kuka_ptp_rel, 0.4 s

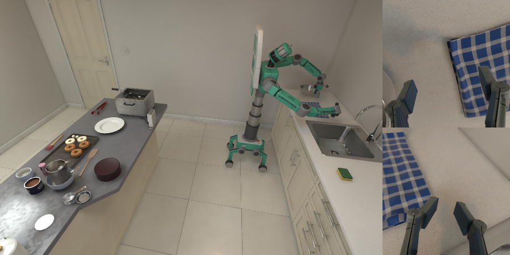R joints 66 36 112 63 -67 -47 -54, 722 -218 74, 40 72 -56, 86 -50 -3, 28. L joints 110 10 46 65 -56 -60 41, 655 148 101, 10 0 -99, 0 -100 0, 90. Torso joints 401. Base. Camera -383 -2172 1107, -15 80 -58, 98 19 1

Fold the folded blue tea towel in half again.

R: PTP_REL {A1 11.48, A2 0.80, A3 -14.98, A4 12.06, A5 -24.92, A6 -0.01, A7 45.31}
R: GRIP(31.0)
L: PTP_REL {A1 -0.08, A2 -0.03, A3 0.01, A4 -0.12, A5 0.01, A6 -0.02, A7 -0.06}
